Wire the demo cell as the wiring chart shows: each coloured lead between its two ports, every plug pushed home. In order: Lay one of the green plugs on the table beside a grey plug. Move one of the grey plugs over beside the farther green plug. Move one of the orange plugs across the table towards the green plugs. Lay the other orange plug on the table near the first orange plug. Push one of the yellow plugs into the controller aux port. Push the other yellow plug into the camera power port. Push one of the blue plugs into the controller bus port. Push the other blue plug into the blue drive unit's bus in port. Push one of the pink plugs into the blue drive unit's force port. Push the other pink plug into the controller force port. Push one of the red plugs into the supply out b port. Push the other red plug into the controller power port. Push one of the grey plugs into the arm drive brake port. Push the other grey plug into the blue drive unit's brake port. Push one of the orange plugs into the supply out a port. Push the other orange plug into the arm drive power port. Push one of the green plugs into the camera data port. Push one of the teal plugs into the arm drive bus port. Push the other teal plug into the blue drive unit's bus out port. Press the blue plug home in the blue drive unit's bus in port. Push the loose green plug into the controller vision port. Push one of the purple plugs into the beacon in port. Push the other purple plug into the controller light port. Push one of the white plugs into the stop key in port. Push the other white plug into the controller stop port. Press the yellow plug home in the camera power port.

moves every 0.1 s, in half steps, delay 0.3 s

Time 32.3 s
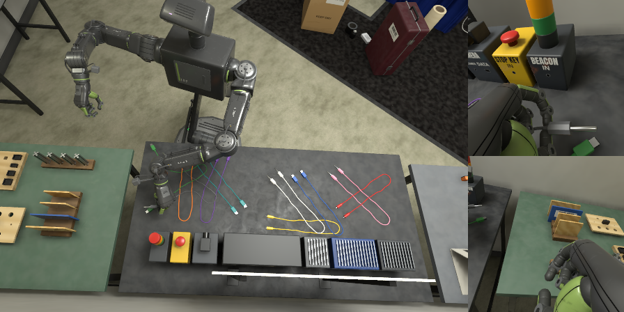C566 R364757413535593487463500407004t517533606i518561608m506544574r490540566l479539559e349740514 L433804317470593479441499580000t517462605i523448607m507455563r490457556l478458551e503743372

L503518502t502494497i501507496
Lt502496499i501504498
L502498501
hold
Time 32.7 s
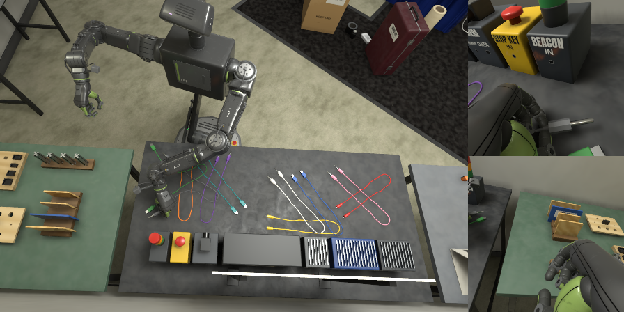C566 R364757413535593487464500407004t517533606i518561608m506544574r490540566l479539559e349740514 L433814315473593475432500573000t516462605i519447608m507455563r490457556l478458551e497749376

Ll500500501
Lt501498499i500501498m500501503r500501502
Lt501502500i499496499m500500506r500502506l500501503
Lt501505501i499492500m500502508r500501506l501502507
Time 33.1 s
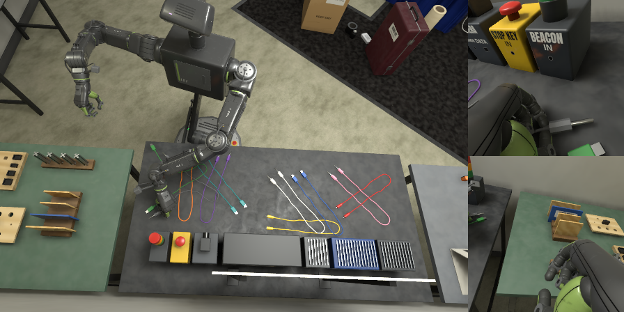C566 R364757413535593487464500407004t517533606i518561608m506544574r490540566l479539559e349740514 L433815315473593475432500573000t516462606i519447608m507455563r490457556l478458551e496750376

Li499493500m500502506r500501504l501502504
Lm500501504r500500502l500501502
Lt500501500r500500502l500500502
Lm500499502r500500502
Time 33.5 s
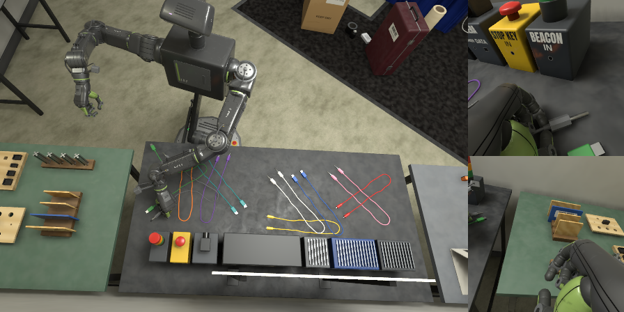C566 R364757413535593487464500407004t517533606i518561608m506544574r490540566l479539559e349740514 L433815315473593475432500573000t517464606i519443607m507456569r490459561l478459554e496750376

L502494501r500500502
L503480502m499499502
L503462502r500501501l501501501
L504452505500510500500r500501501e522470484
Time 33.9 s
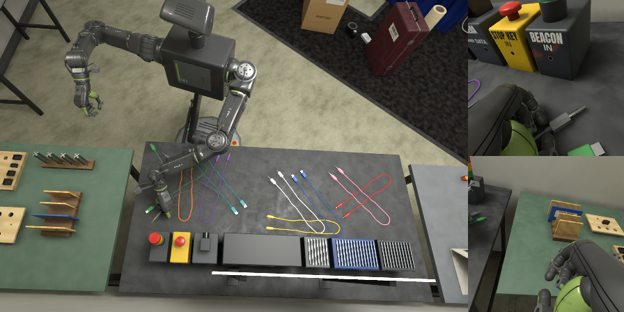C566 R364757413535593487464500407004t517533606i518561608m506544574r490540566l479539559e349740514 L433815315473593475432500573004t517467607i518438608m507457573r490459564l478460558e496750376

L505448509500522500500e540466478
L511446519499536502500r500500501e564468474
L514446531500552500500e588468475
L520448549500566500500e606464478
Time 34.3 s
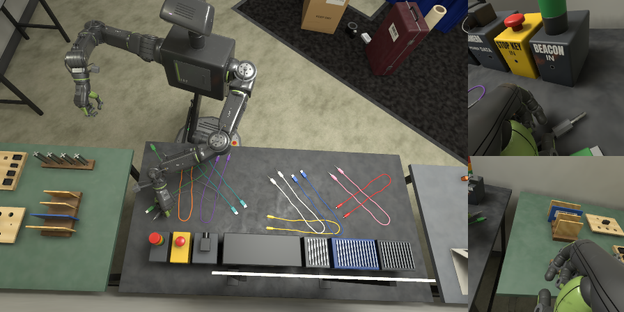C566 R364757413535593487464500407004t517533606i518561608m506544574r490540566l479539559e349740514 L433808316472593476434500575005t517467607i518438608m506456574r490460565l479461559e499746374

L525454565500576500500e617466487
L530464579500582500500e616472497
L531476587500586500500e608474505
L531488590500588500500e597478512
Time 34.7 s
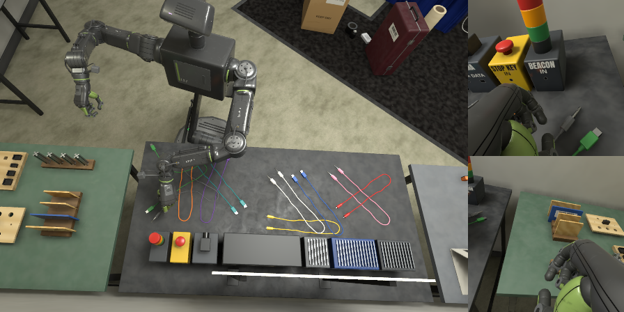C566 R364757413535593487464500407004t517533606i518561608m506544574r490540566l479539559e349740514 L435797323465593487465500594005t517467607i518438608m506456574r490460566l479461559e517739369

L530492589502586501500e582476515
L530498589502584501500e560468514
L529502586500582500500e543460510
Re500502500 L528506578500576500500e524462508
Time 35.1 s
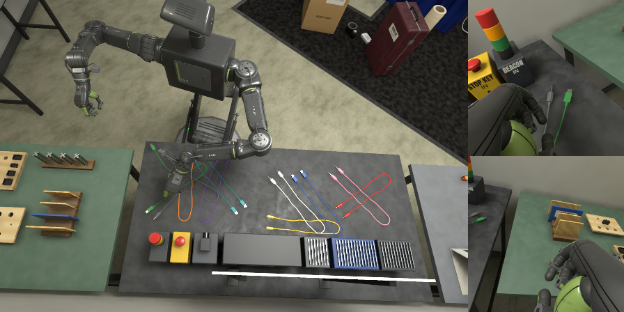C566 R364757413535593487464500407004t517533606i518561608m506544574r490540566l479539559e349740514 L442792342465593509527501596005t517467607i518438608m506456574r490460566l479461559e540733369

L524504570502570501500
L522512566502566501500
L521520567502566501500
L521528562502564501500
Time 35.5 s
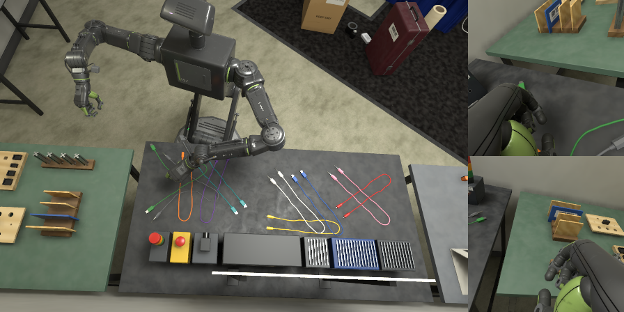C566 R364757413535593487464500407004t517533606i518561608m506544574r490540566l479539559e349739514 L448793361477593528577500564005t517467607i518438608m506456574r490460566l479461559e550725372

L514530547502554501500
L509536530500540500500
L506548518500522500500e484530498
L506548512
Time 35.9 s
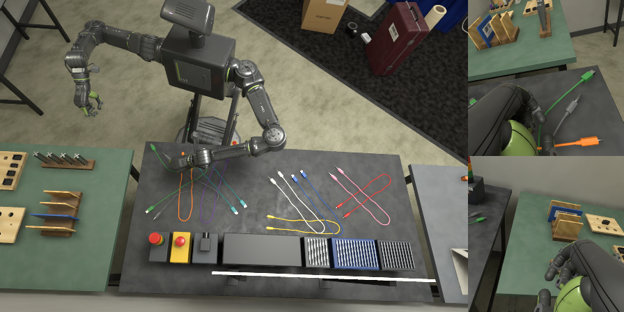C566 R364757413535593487464500407004t517533606i518561608m506544574r490540566l479539559e349740514 L453797375492593537598500521005t517467607i518438608m506456574r490460566l479461559e552731372

L505528506
hold
hold
hold
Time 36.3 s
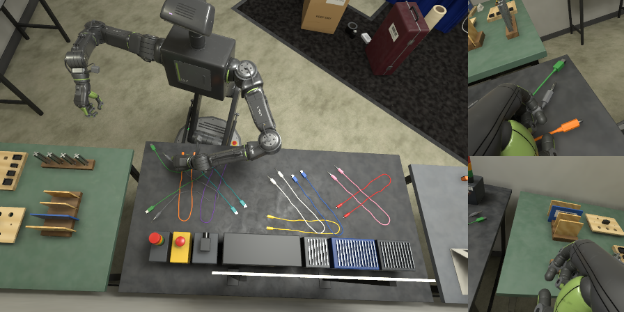C566 R364757413535593487464500407004t517533606i518561608m506544574r490540566l479539559e349740514 L454806380499593538600500502005t517467607i518438608m506456574r490460566l479461559e549738372

L496506512
L489516524
L490526523500498500500
L493530515
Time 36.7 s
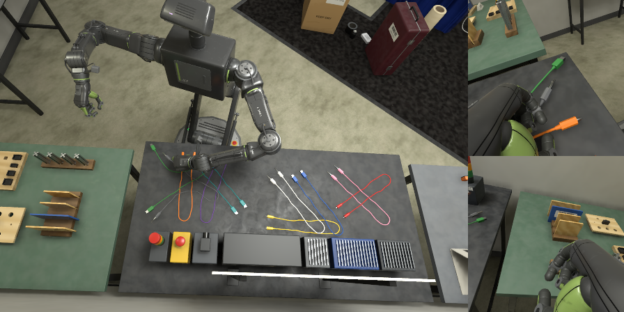C566 R364757413535593487464500407004t517533606i518561608m506544574r490540566l479539559e349740514 L454807380499593538600500503005t517467607i518438608m506456574r490460566l479461559e549739372

L498526506
L502520501
L502510501
L502502501
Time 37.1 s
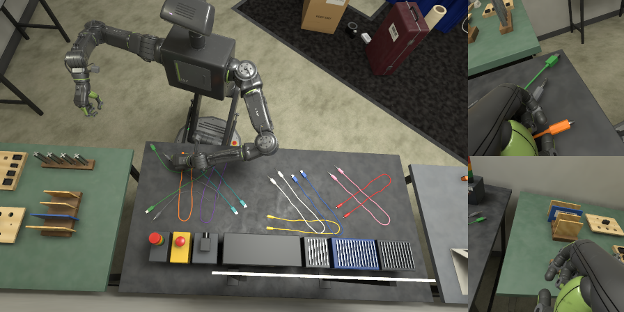C566 R364757413535593487464500407004t517533606i518561608m506544574r490540566l479539559e349740514 L452813384499593538600500503005t517467607i518438608m506456574r490460566l479461559e546741372

hold
hold
L502502501
hold
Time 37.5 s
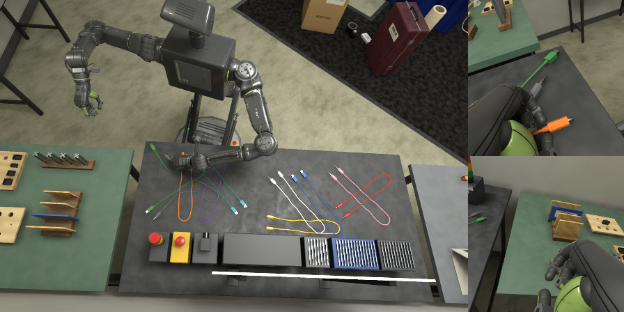C566 R364757413535593487464500407004t517533606i518561608m506544574r490540566l479539559e349740514 L452815384499593538600500503005t518467606i518438608m506456574r490460566l479461559e546743372

hold
Lt500496500i501505500
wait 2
Li500505500
Lt499499500
Lt500502500i500501500
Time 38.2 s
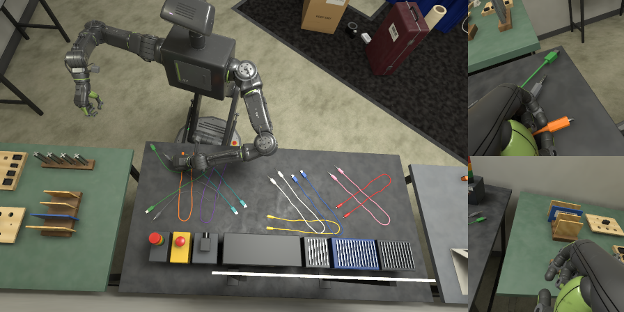C566 R364757413535593487464500407004t517533606i518561608m506544574r490540566l479539559e349740514 L452815384499593538600500503000t518464606i519442608m506456574r490460566l479461559e546743372

Lt500497498i501504498m500500499r500500499l500500499
L504502501t500493497i501507496m500500497r500500497l500500497
Lt501491496i502509495l501500497
Lm500500497r500500497
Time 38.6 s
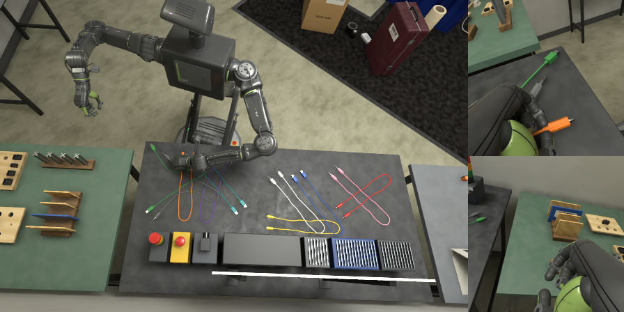C566 R364757413535593487463500407004t517533606i518561608m506544574r490540566l479539559e349740514 L452815384499593538600500503000t518464606i519444608m506456574r490460566l479461559e546743372

L502496501m500500497r500500497l501499497
L502490501m500500497
L502474501t500493497i499506497m500500497r500500497
L502456501499498502500t500496498i498504498m500500497r500500497l500500498
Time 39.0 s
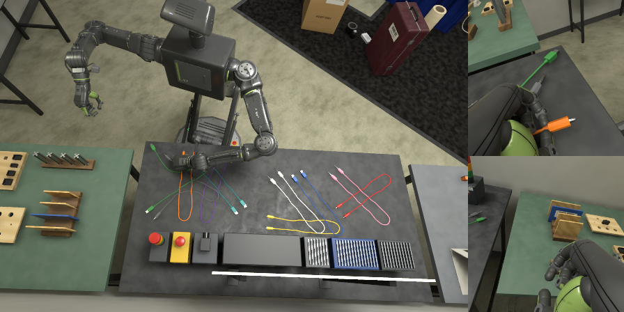C566 R364757413535593487464500407004t517533606i518561608m506544574r490540566l479539559e349740514 L452815384499593538600500503000t518463605i521446607m506456571r490460563l479461556e546743372

L500448500500488500500t500497499i499503499m501500497l500500498e511456496
L498450496500472500500m501500497r500499498
L495454494500460500500l500499499
L490454490500456500500t501495498i501504498m500499498r500499499e508448499
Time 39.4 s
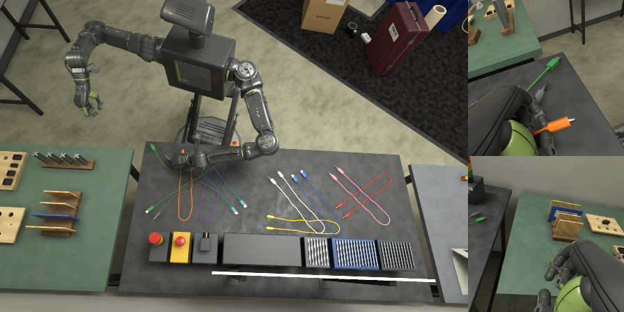C566 R364757413535593487464500407004t517533606i518561608m506544574r490540566l479539559e349740514 L452809384498593537600500505000t517463606i519446607m506456567r490460559l479460553e547740372

Re500504500 L484452488500454500500t501494497i501506497r499499499l500499499e509478502
L474456482503446500500t501493497i501507497r499499499l500499499e505526504
L459460471502434501500t501492496i501508496r500499499e488542499
L449472461500428500500t501491495r500499499e459540491
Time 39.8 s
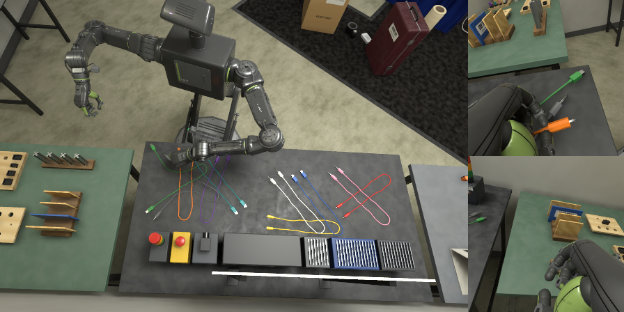C566 R364757413535593487464500407004t517533606i518561608m506544574r490540566l479539559e349740514 L449799382488593535594500533000t517463606i520446608m507456564r490459558l479459552e549729371

L445484457499428502500t501490495i500509495m500500499r500499499
L444500459499430502500
L444510459500430500500
L450526464500428500500e400542498
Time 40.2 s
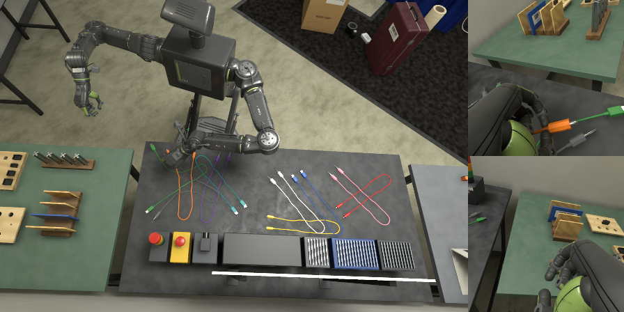C566 R364757413535593487464500407004t517533606i518561608m506544574r490540566l479539559e349740514 L439792375473593525568500573000t517463606i521447608m507455563r490458557l478458551e546735371

L456542468500428500500e398546507
L469554478500434500500e407550516
L481558488500440500500e419550523
L491554495498452499500
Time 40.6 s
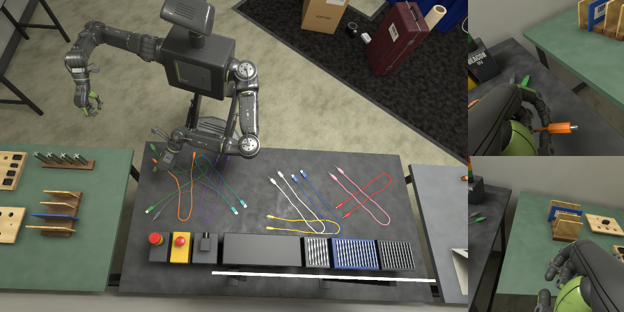C566 R364757413535593487463500407004t517533606i518561608m506544574r490540566l479539559e349740514 L428795366464593511528500596000t516462606i523447608m507455563r490457556l478458551e528744369

L496548499498466499500
L500544500500482500500t502492496i498507495
L502540501t502495498i497505497
L503524500t502496499i498504498
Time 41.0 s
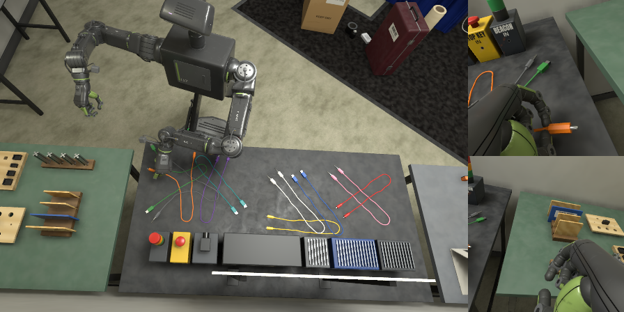C566 R364757413535593487464500407004t517533606i518561608m506544574r490540566l479539559e349740514 L423808362463593493482500598000t516462606i523447608m507455563r490457556l478458551e511754373

hold
Lm500500501
L503498502
hold
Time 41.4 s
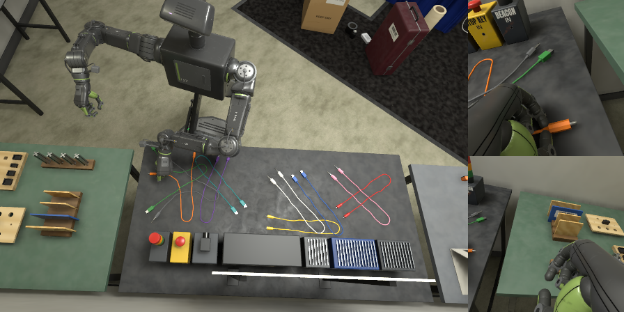C566 R364757413535593487464500407004t517533606i518561608m506544574r490540566l479539559e349740514 L423815361463593491477500597000t517463606i519447608m507455563r490457556l478458551e509759376

Lt501497498i500503498m500500502r500501502l500501501
Lt501500499i499498499m500501506r500501504l501503503
Lt501504500i499493499m499501509r500502508l501503506
Lt501504501i499493500m499501508r500501504l501501507
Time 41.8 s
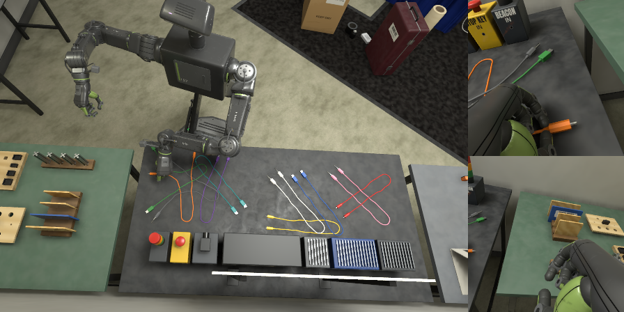C566 R364757413535593487464500407004t517533606i518561608m506544574r490540566l479539559e349740514 L423815361463593491477500597000t517463606i520447608m507455563r490457556l478458551e509759376

Li499494500m500500505l500500505
Lt500501500i499498500r500500502
hold
L502496501
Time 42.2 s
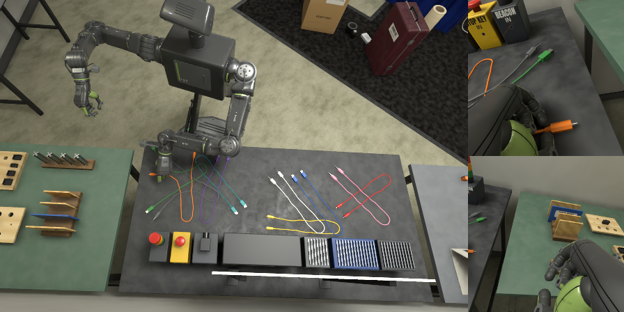C566 R364757413535593487464500407004t517533606i518561608m506544574r490540566l479539559e349740514 L423815361463593491477500597003t518467607i519440608m506457573r490459563l479461558e509759376

L502482501r500500502
L502464501e496480492
L504446508500510500500e507468485
L505438516500520500500e516462482
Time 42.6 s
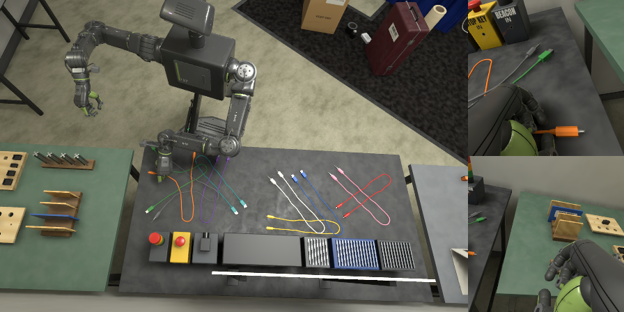C566 R364757413535593487464500407004t517533606i518561608m506544574r490540566l479539559e349740514 L423814361463593491477500597004t517467606i518439608m507457574r490459565l479461559e509759376

L506468525500520500500
L507510531500514500500
L506524525
L503510510500502500500
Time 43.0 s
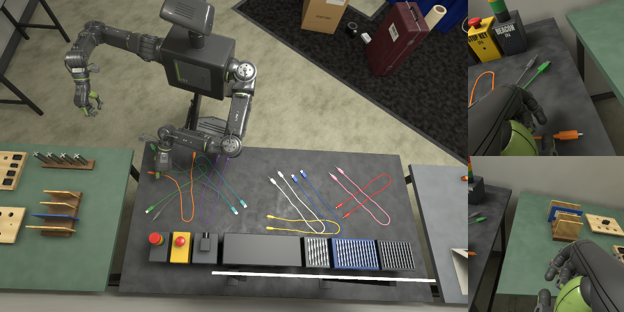C566 R364757413535593487464500407004t517533606i518561608m506544574r490540566l479539559e349740514 L423804364462592495486500599004t518467606i518439608m507457574r490459566l479461559e511753373

hold
hold
L508470503
L512444504500504500500
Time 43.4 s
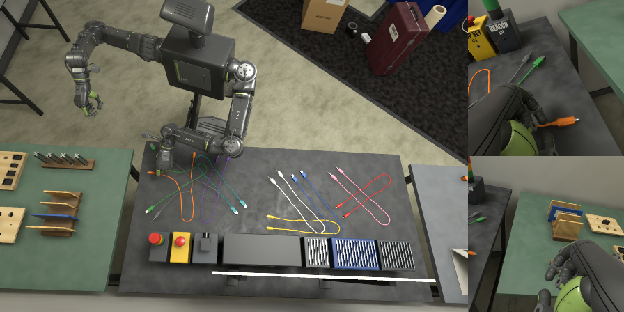C566 R364757413535593487464500407004t517533606i518561608m506544574r490540566l479539559e349740514 L424807368463593496491500600004t518467606i518439608m507457574r490459566l479461559e512755374

L518444504500516500500
L526460505500532500500e551466484
L539468508500548500500e582458483
L554470512500560500500e604458490
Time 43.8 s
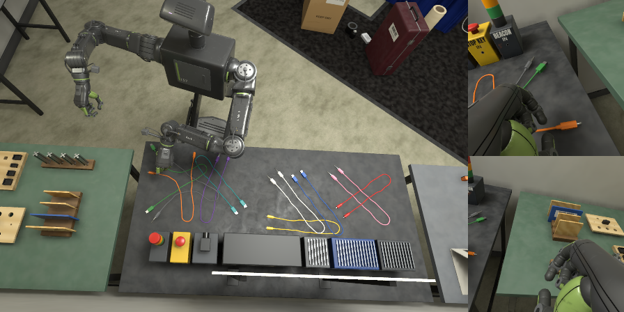C566 R364757413535593487464500407004t517533606i518561608m506544574r490540566l479539559e349740514 L425800368463593497493500600004t518467606i518439608m507457574r490459566l479461559e513752373

L567476514500572500500e623458502
L576484519500580500500e627450513
L576490519500578500500
L569494518502572501500e581438520
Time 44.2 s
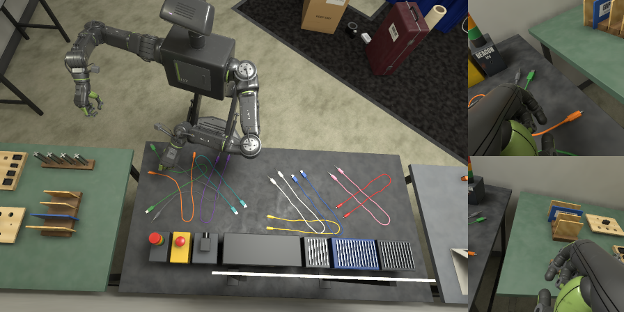C566 R364757413535593487464500407004t517533606i518561608m506544574r490540566l479539559e349740514 L434794371465593511531500595004t518467606i518439608m507457574r490459566l479461559e530744370

L562498515502566501500e558438517
L553502511500556503500e539450512
L548506510499550502500e527476511
L547510508500548500500e526510512
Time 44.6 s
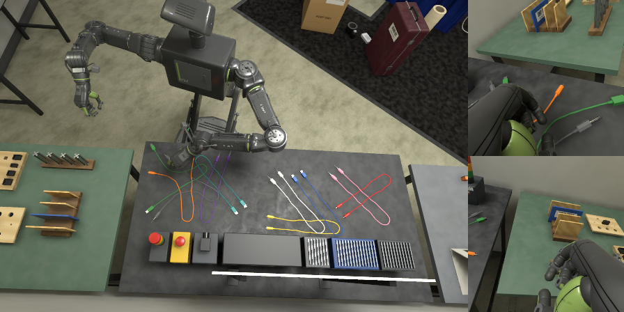C566 R364757413535593487464500407004t517533606i518561608m506544574r490540566l479539559e349740514 L450792376477593529577499564004t518467606i518439608m507457574r490459566l479461559e553733373

L550520511500554500500e526546515
L550526514500558500500e516556512
L539528512502554501500e498542503
L525532510502542501500
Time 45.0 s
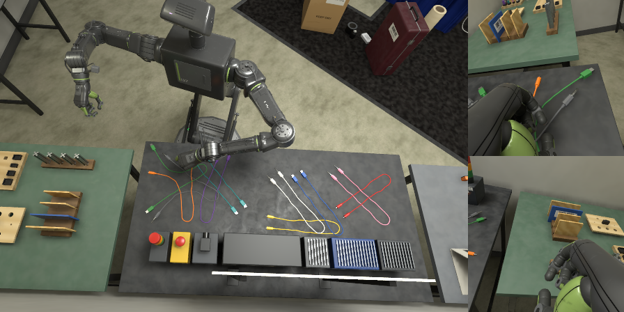C566 R364757413535593487464500407004t517533606i518561608m506544574r490540566l479539559e349740514 L460794378489593535595500531004t518467606i518439608m507457574r490459566l479461559e560728376

L514542505500524500500
L509550505498510499500
L506532502
L504510501
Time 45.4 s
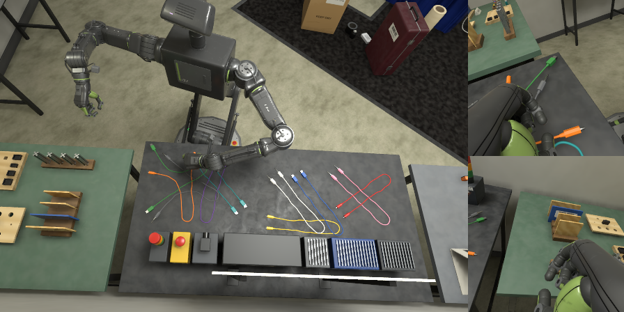C566 R364757413535593487464500407004t517533606i518561608m506544574r490540566l479539559e349740514 L468801380501593538600500496004t518467606i518439608m507457574r490459566l479461559e561737377

hold
hold
L497502523500502500500t500503500i500497500
L492508542500504500500
L491518551500504500500i500498500
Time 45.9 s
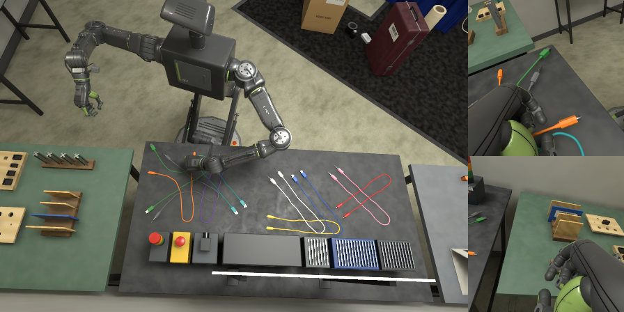C566 R364757413535593487464500407004t517533606i518561608m506544574r490540566l479539559e349740514 L469807380502593537600500494004t518467606i518439608m507457574r490459566l479461559e560741377

L492526547499504502500
L497528530e491510498
L500526513
L500516503
